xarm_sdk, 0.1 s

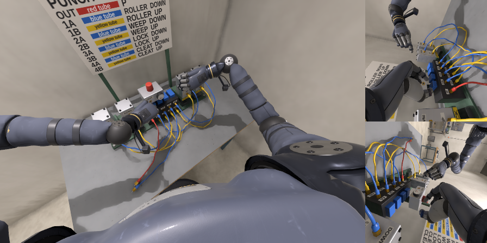R 564 -159 289, 68 53 -50, -61 79 0, 12, tips 15 28 124, 15 66 125, 7 44 75, -10 40 66, -21 39 60. L 479 23 230, 62 6 -78, -36 91 -21, 11, tips 15 -28 124, 15 -65 125, 7 -43 74, -10 -40 66, -21 -39 59. Base. Camera 116 -21 700, 50 -16 -85, -30 -95 0
right.set_servo_cartesian([563.8, -158.8, 289.4, 179.9, 59.9, -142.4])
right.set_gripper_position(104)
right.move_thumb(14.9, 27.9, 124.3)
right.move_index(15.3, 65.7, 125.1)
right.move_middle(6.7, 43.6, 74.5)
right.move_ring(-9.6, 39.9, 65.7)
right.move_little(-20.9, 38.7, 59.5)
left.set_servo_cartesian([479.3, 23.3, 229.6, -165.0, 36.0, -149.8])
left.set_gripper_position(99)
left.move_thumb(14.9, -28.1, 123.9)
left.move_index(15.2, -65.1, 124.9)
left.move_middle(6.7, -43.5, 73.7)
left.move_ring(-10.0, -40.2, 66.1)
left.move_little(-21.5, -38.9, 59.5)
base.move(0.0, 0.0, 0.0)

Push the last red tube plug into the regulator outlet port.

right.set_servo_cartesian([563.7, -158.9, 289.5, 180.0, 59.9, -142.3])
right.set_gripper_position(100)
right.move_thumb(15.5, 27.7, 124.2)
right.move_index(15.4, 65.9, 125.5)
right.move_middle(6.6, 43.6, 74.7)
right.move_ring(-9.6, 39.8, 65.6)
right.move_little(-20.7, 38.6, 59.5)
left.set_servo_cartesian([458.7, 31.7, 228.9, -168.8, 39.4, -147.5])
left.set_gripper_position(96)
left.move_thumb(14.8, -28.2, 123.9)
left.move_index(15.9, -64.5, 125.2)
left.move_middle(6.6, -43.6, 73.9)
left.move_ring(-10.1, -40.2, 66.2)
left.move_little(-20.9, -39.7, 58.7)
